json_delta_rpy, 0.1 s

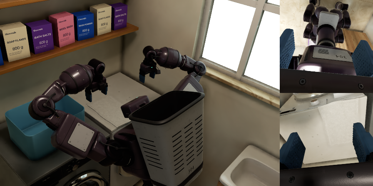R 435 -317 394, 0 0 -100, 5 100 0, 78. L 452 77 430, 0 0 -100, 0 -100 0, 94. Camera -544 894 1315, 54 -63 -56, -73 -68 7

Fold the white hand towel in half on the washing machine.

{"right": {"position": {"x": 20.7, "y": 3.2, "z": -14.5}, "rotation": {"roll": -0.1, "pitch": 0.1, "yaw": -5.2}, "grip": 0.41}}
